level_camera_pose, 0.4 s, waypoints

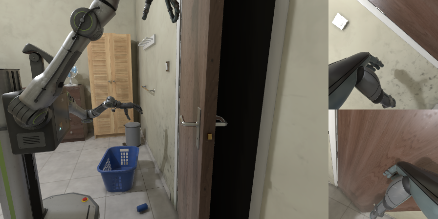R -21 -228 858, 0 100 0, 96 0 27, 114, tips 18 -13 147, 25 124 148, 5 125 149, -15 125 145, -33 123 122. L -258 394 1536, 45 83 32, -88 48 -2, 105, tips 18 6 148, 25 -117 149, 5 -117 149, -15 -118 145, -34 -118 125. Camera 1209, 0 21 98, 100 0 0
R495443464500600500596500527114t500500500i500500500m500500500r500500500l500500500 L436598634545583532412548498105t500500500i500500500m500500500r500500500l500500500

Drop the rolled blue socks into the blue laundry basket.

L438639616548582531415535539104
